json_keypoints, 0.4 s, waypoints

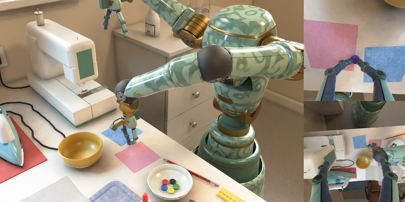R 371 -211 328, 0 0 -100, 0 100 0, 83, tips 0 -50 96, 0 49 97. L 424 -96 25, 0 0 -100, 0 -100 0, 6, tips 0 9 96, 0 -8 97. Camera 837 467 597, -57 -63 -53, -74 67 0
{"right": {"points": [371.2, -210.7, 448.2, 370.9, -262.2, 328.1, 370.9, -159.0, 328.2], "thumb": [0.0, -49.5, 96.5], "index": [0.0, 49.0, 96.9]}, "left": {"points": [424.1, -96.4, 144.6, 424.0, -109.4, 24.5, 424.0, -83.1, 24.6], "thumb": [0.0, 9.0, 96.2], "index": [0.0, -8.1, 96.6]}}

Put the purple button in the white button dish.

{"right": {"points": [371.0, -210.6, 448.1, 370.9, -262.3, 328.2, 370.8, -159.1, 328.1]}, "left": {"points": [431.2, -34.1, 174.3, 431.0, -44.0, 54.3, 431.0, -24.0, 54.3], "thumb": [0.0, 1.0, 92.8], "index": [0.0, 3.6, 91.4]}}
